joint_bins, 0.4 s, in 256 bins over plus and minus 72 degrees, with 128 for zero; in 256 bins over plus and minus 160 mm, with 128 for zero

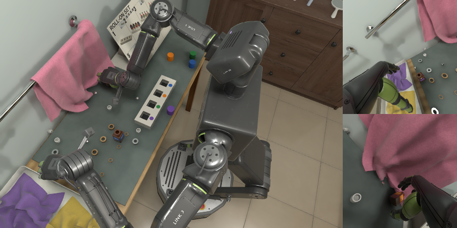R joints 103 19 -123 105 -135 83 -78, 541 -119 888, 18 -33 -93, 97 -12 23, 65, tips 15 7 124, 24 87 126, 7 87 125, -10 40 66, -21 39 60. L joints 74 70 -53 111 70 -82 36, 489 343 1030, 0 0 -100, -100 0 0, 96, tips 15 12 123, 21 -106 124, 4 -106 125, -13 -107 122, -28 -104 102. Torso joints 380. Base. Camera 141 491 1836, 7 -49 -87, -97 -25 6

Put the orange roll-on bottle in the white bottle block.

132 143 119 140 106 106 116 173 128 128 128 128 128 128 128 128 128 128 128 128 128 128 128 128 128 128 128 128 128 128 255 128 128 128 128 128 128 128 128 128 128 128 128 128 128 128 128 128 128 128
